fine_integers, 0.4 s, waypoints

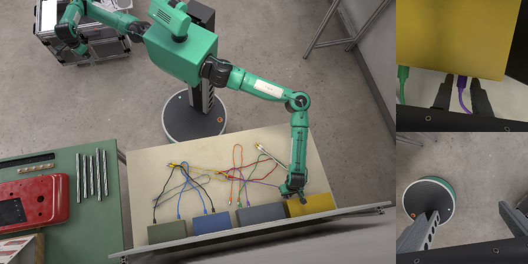R 347 -433 375, 0 0 -100, 0 -100 0, 110. L 347 854 73, 18 17 -97, 68 -73 0, 26. Base. Camera 728 568 1546, -28 -21 -94, -53 84 -3
34708,-43261,37523,-31410,-14,15,11000,34731,85359,7250,-28239,-11070,-3541,2640,0,0,0

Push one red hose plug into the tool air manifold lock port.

34682,-43262,37535,-31402,-12,-1,11000,33775,80237,11246,-28875,-9627,-3462,2640,-4,-5,1
